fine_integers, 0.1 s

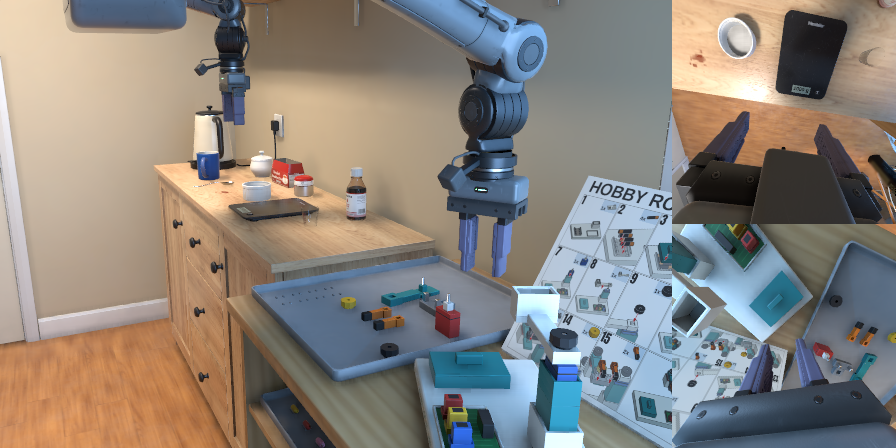R 386 -535 168, 0 0 -100, -52 85 0, 34. L 319 473 283, 0 0 -100, 0 -100 0, 94. Base. Camera -132 -1178 441, 40 88 -26, 91 -42 0
38610,-53542,16817,8535,-30227,57,3389,31931,47274,28264,-31410,4,6,9400,0,0,0

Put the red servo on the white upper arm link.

39620,-49685,14417,13328,-28457,71,3389,31935,47276,28268,-31416,4,1,9400,5,-3,4
